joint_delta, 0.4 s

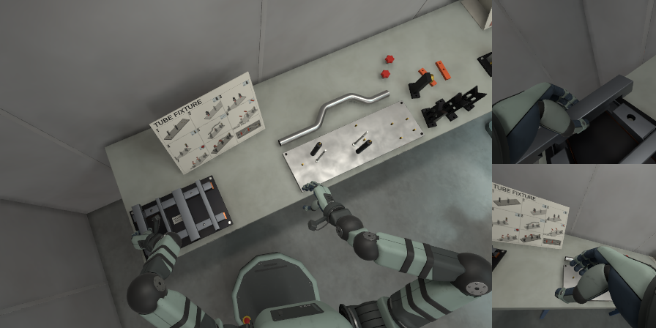R joints 152 40 58 130 53 1 22, 457 -100 301, 11 43 -90, 98 -21 1, 47, tips 12 10 105, 18 69 105, 3 69 106, -11 69 102. L joints 136 31 -4 112 48 19 79, 453 502 90, 44 9 -89, 19 -98 -1, 25, tips 12 -19 104, 17 -57 105, 3 -57 105, -11 -56 102. Torso joints 752. Base. Camera 348 106 1258, 26 -3 -97, -16 -99 -1

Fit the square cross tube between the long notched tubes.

R500500500500500500500501t500500500r500500500 L490502504491498495502485t500480495i500509497m500505498r500504499 B500500500
